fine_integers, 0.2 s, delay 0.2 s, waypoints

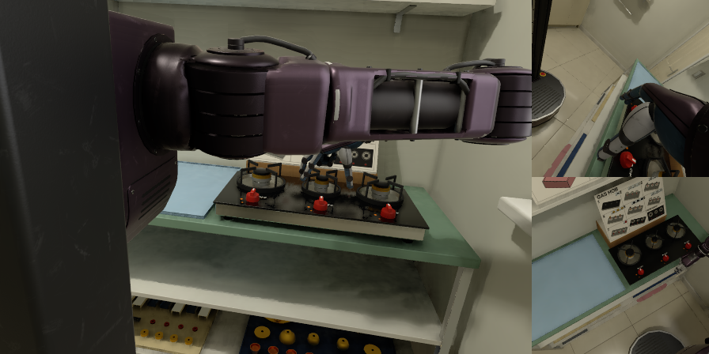R 432 -282 181, 1 7 -100, 2 100 7, 81, tips 12 -10 103, 20 89 104, 5 90 105, -9 34 56, -18 33 50. Base. Camera -267 -245 417, 94 13 -33, 15 -99 6
43177,-28247,18091,380,31328,1095,8060,1244,-1037,10326,1973,8928,10424,531,8985,10524,-861,3367,5580,-1770,3301,4997,0,0,0

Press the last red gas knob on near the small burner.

done
